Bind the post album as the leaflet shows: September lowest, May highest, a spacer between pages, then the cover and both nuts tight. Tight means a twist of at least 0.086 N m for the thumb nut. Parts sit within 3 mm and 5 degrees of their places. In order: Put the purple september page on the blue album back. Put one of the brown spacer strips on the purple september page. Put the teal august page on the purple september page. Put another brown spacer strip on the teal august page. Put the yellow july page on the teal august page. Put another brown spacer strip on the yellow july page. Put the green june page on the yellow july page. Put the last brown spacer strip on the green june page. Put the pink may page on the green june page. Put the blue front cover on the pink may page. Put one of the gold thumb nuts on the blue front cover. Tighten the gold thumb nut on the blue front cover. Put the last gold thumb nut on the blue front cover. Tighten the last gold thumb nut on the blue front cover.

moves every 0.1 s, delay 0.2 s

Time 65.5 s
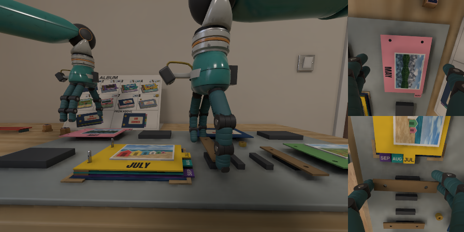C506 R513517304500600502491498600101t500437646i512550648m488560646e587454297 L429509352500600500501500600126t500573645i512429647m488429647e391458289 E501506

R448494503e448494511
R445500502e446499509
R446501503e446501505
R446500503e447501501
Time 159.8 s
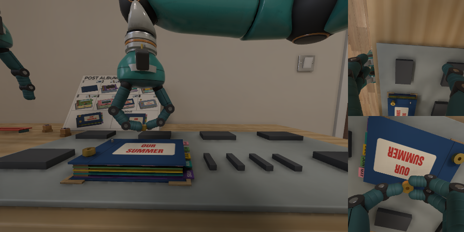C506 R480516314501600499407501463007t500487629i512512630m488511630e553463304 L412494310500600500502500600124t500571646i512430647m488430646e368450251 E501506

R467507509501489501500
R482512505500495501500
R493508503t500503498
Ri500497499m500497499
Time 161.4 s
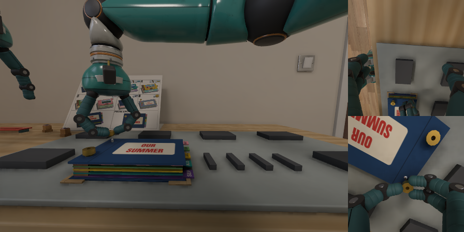C506 R467520317500600500415500447008t500487629i512512630m488511630e540465302 L412494310500600500502500600124t500571646i512430647m488430646e368450251 E501506

R503503499
R502503499
R500503499
R500504500
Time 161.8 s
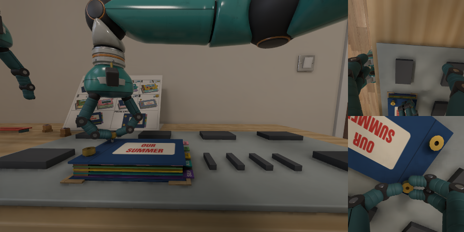C506 R468521316500600500415500447008t500487629i512512630m488511630e541466303 L412494310500600500502500600124t500571646i512430647m488430646e368450251 E501506

R500504500
hold
hold
R500501500500522500500t500504497i500496498
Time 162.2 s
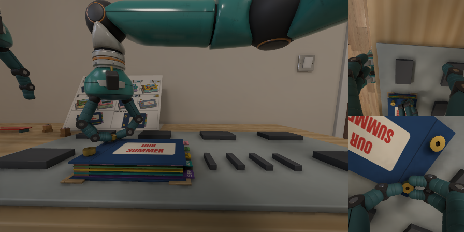C506 R468522316500600500415500447007t500487629i512512630m488511630e541467303 L412494310500600500502500600124t500571646i512430647m488430646e368450251 E501506

R501501500500544500500t500505497m500496498e501498500
R501501499500552500500
R500501499500552500500
R500501499500553500500
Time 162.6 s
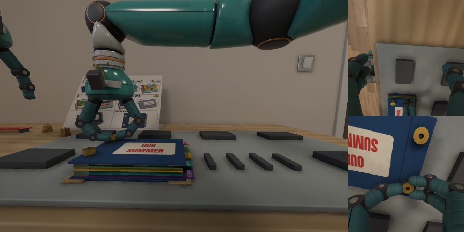C506 R468523316500600500400500505007t500487629i512511630m488511630e541466303 L412494310500600500502500600124t500571646i512430647m488430646e368450251 E501506

R500501500500553500500e500498500
R500501500500553500500
R499500500500553500500
R499500500500553501500e499498500
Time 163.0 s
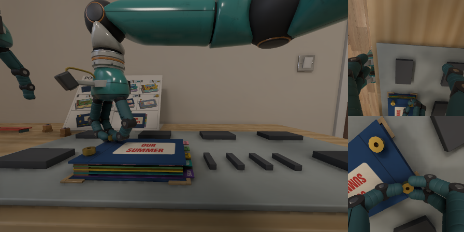C506 R468522315501600500433500574007t500487629i512511630m488511630e541466303 L412494310500600500502500600124t500571646i512430647m488430646e368450252 E501506

R499501500500553501500
R499500500500553500500
R499500501500553500500e500496499
R499500501500552500500
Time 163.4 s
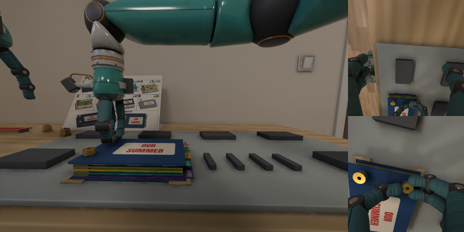C506 R467523315500600500496500600007t500487629i512511630m488511630e541466303 L412494310500600500502500600124t500571646i512430647m488430646e368450251 E501506

R499501501500552500500
R499501501500553500500
R500500501500553500500t500504498i500497499m500497499e500497500
R500500501500553500500t500501500i500499500m500499500
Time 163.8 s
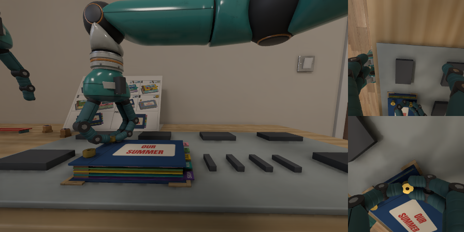C506 R467523315500600500567500574007t500487629i512511630m488511630e541465302 L412495310500600500502500600124t500571646i512430647m488430646e368450251 E501506

R500500501500549500500t500499500i500501500m500501500
R500501501500531500500t500498500i500502500m500502500
R500501501t500497500i500504500m500504500
Rt500496500i500504500m500504500
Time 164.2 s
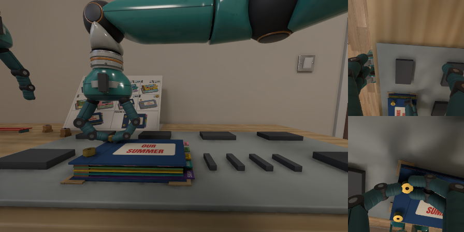C506 R467523315500600500598500518010t500485629i512512630m488512630e540464302 L412494310500600500502500600124t500571646i512430647m488430646e368450251 E501506

hold
Ri500502500m500502500
R500500499500488500500i500502500m500502500
R499499499500466500500e498500500
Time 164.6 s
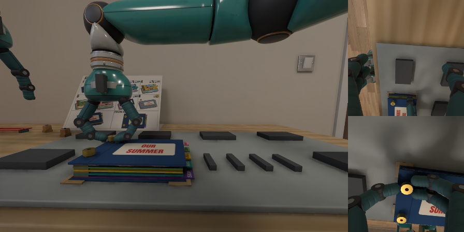C506 R467523316500600500599500516017t500482629i512516630m488516630e540464302 L412494310500600500502500600124t500571646i512430647m488430646e368450251 E501506

R499499499500450500500
R499500500500445500500e499500500
R500500500500444500500
R500500499500444500500
